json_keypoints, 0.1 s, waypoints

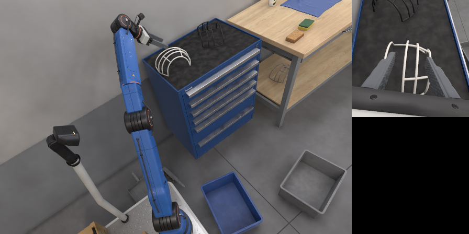R 800 558 1152, 69 -5 -72, -16 -98 -8, 64. Camera 336 -514 1855, 23 61 -76, 81 -55 -20
{"arm": {"points": [717.3, 564.8, 1238.2, 807.2, 599.7, 1155.4, 793.5, 516.9, 1148.4]}}

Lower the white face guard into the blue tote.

{"arm": {"points": [718.9, 569.9, 1236.0, 809.4, 604.5, 1153.6, 795.4, 521.8, 1146.5]}}
